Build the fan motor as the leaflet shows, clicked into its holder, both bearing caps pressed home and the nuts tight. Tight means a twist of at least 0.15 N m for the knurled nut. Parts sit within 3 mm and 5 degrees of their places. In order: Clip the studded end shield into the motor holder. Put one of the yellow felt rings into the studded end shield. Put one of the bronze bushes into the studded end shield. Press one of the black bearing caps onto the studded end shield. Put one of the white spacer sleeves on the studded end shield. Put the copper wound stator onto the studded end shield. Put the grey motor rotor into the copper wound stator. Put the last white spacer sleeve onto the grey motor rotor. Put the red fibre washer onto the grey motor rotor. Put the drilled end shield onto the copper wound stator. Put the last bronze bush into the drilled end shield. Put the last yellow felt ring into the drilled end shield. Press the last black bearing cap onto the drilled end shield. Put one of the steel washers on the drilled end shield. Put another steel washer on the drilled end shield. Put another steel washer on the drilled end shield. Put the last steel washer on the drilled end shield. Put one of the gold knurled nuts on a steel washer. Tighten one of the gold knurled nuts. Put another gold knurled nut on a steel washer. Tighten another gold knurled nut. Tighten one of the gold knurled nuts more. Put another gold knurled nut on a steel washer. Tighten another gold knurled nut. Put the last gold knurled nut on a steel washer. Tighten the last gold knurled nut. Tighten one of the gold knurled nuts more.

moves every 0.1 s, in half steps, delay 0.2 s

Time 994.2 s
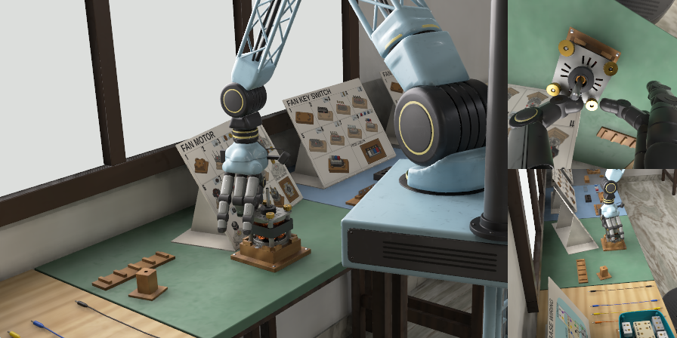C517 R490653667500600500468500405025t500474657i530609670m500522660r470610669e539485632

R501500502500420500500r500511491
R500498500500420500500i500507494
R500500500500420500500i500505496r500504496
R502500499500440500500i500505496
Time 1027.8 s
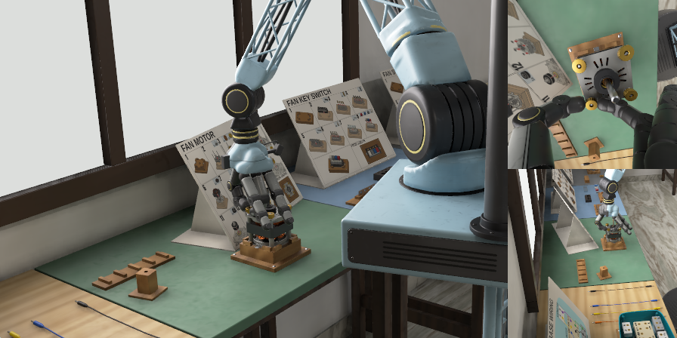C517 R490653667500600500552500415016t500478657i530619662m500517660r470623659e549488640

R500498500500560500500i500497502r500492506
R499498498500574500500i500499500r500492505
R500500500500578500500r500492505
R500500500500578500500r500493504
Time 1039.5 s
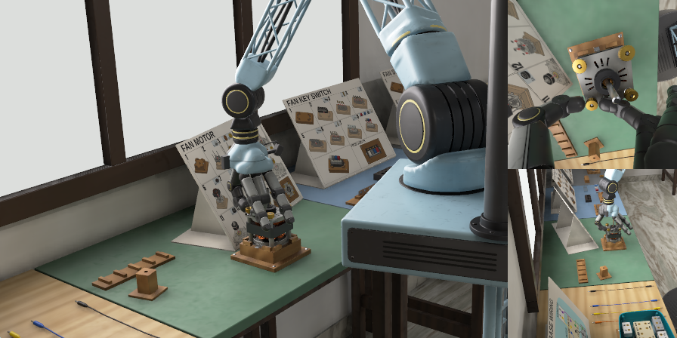C517 R490653667500600500552500415018t500478658i530624657m500519660r470621660e549488641

Rt500501499i500499501m500497499r500503497
Rt500503497i500495504m500494496r500499500
Rt500506497i500493506m500492495r500496504
R500500500500506500500i500492506r500494505
R500498500500532500500t500506498i500492506m500491496r500494504
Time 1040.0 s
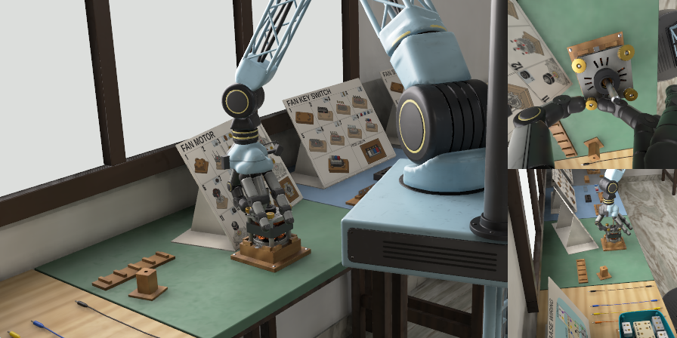C517 R490653667500600500552500415016t500478657i530620660m500517660r470617664e549488641

R500498500500562500500i500492506r500494504
R500498500500576500500i500492505r500494504
R500498500500576500500t500506497i500492505r500493505
R500500500500576500500i500492505r500493504
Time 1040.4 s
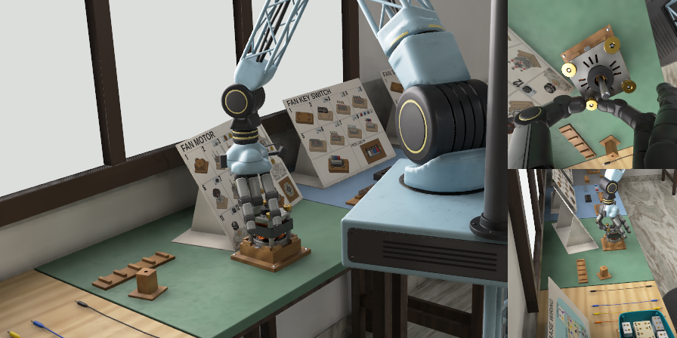C517 R490653667500600500516500401015t500479658i530610668m500517660r470610669e545486637

R502498499500572500500i500492505r500497502
R502498499502544499500i500492504
Ri500492504r500499501
R500498500500502500500r500499500
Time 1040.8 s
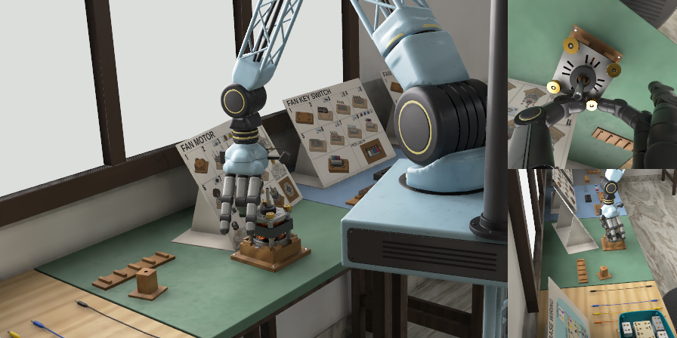C517 R490653667500600500469500405014t500479658i530600674m500517660r470605672e539485633

Rr500501499
hold
Rr500498501
hold
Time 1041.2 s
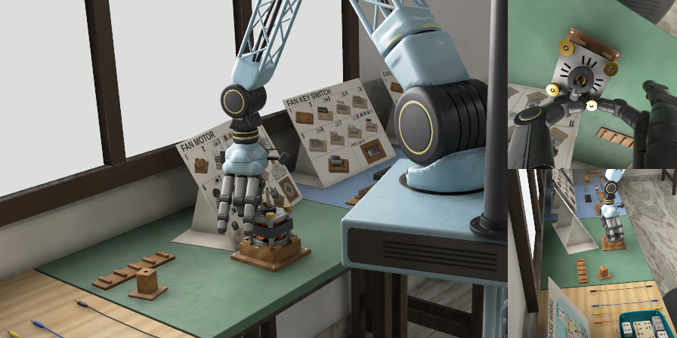C517 R490653667500600500468500405014t500479658i530595676m500517660r470605672e539485633

hold
Ri500499500r500497501
hold
Rr500497501
Rr500496502
hold
Rt500503499m500495498r500499501
Rt500499500m500499500r500502499
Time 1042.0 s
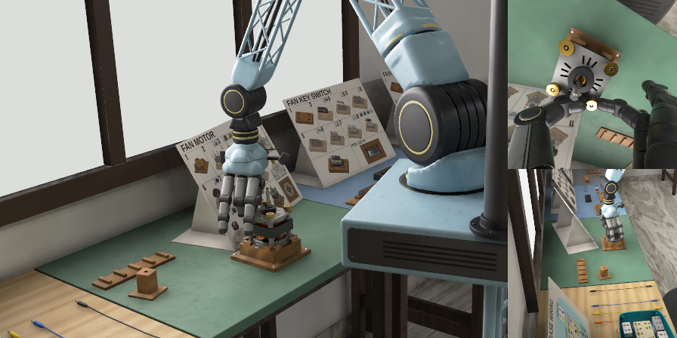C517 R490653667500600500468500405015t500479658i530594676m500517660r470597676e539485633

Rm500501500
R502498499
Rt500499499m500501499
hold
Rt500496500m500504500
Rm500503500
Rt500498500i500509496m500503500r500508496
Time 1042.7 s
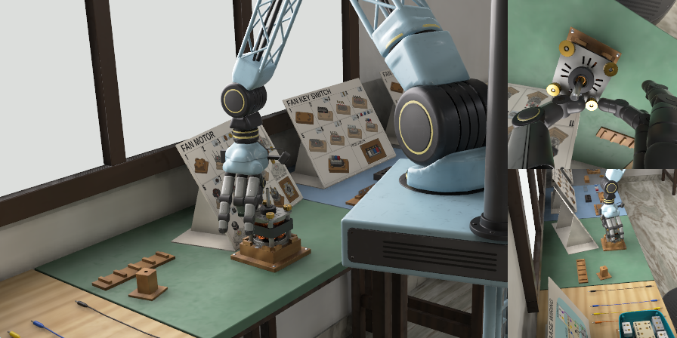C517 R490653667500600500468500405020t500476657i530594676m500520660r470599675e539484632

Ri500516491r500516490
R500500500500482500500i500517491r500516490
R500500500500452500500i500516490m500501500r500514490
R501500502500430500500t500501501i500513491r500511491e522506519
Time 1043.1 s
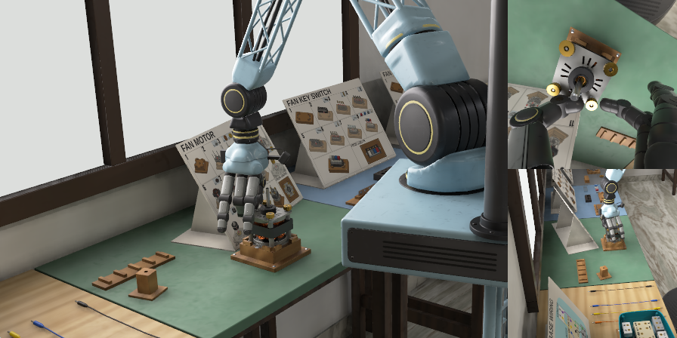C517 R490653667500600500473500404025t500474657i530608669m500522660r470613667e540485633

R501500502500422500500i500510492e525508522
R497500499500422500500i500507494r500505496
R499500498500424500500
R500500500500442500500i500502498
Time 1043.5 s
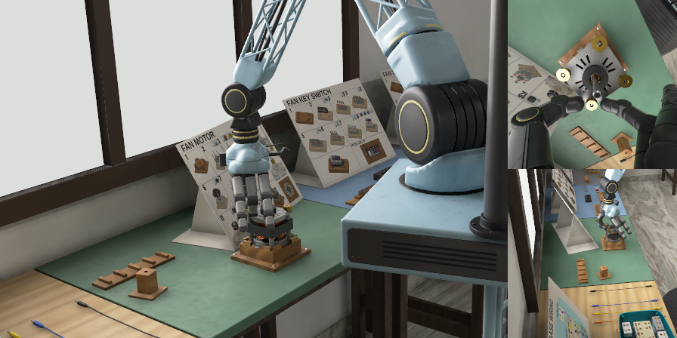C517 R490653667500600500528500404025t500475658i530622659m500523660r470624658e546486638

R500500500500472500500
hold
hold
hold
